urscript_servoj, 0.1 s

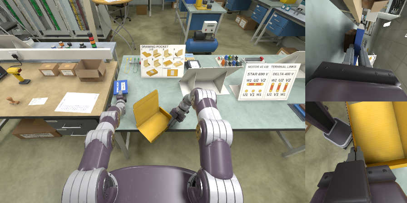R joints 5 69 16 62 -150 -64 22, 466 -124 33, -36 48 -80, 76 65 5, 7. L joints 5 102 3 38 7 -44 -94, 770 269 45, 97 17 -15, 15 2 99, 18. Torso joints 806. Base. Head 0 50. Camera 20 0 828, 64 0 -77, 0 -100 0
servoj([0.0881, 1.1962, 0.2744, 1.0885, -2.6152, -1.1116, 0.3857]) # right
rq_move(237) # right
servoj([0.0858, 1.7718, 0.0581, 0.6564, 0.1214, -0.7686, -1.6470]) # left
rq_move(206) # left
set_torso([0.806])
set_base([0.000, 0.000, 0.0000])
set_head([-0.0017, 0.8730])

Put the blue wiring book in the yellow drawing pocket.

servoj([0.0880, 1.1990, 0.2737, 1.0864, -2.6153, -1.1126, 0.3871]) # right
rq_move(254) # right
servoj([0.0863, 1.7760, 0.0571, 0.6511, 0.1190, -0.7728, -1.6412]) # left
rq_move(254) # left
set_base([0.000, 0.000, -0.0001])
set_head([-0.0001, 0.8732])
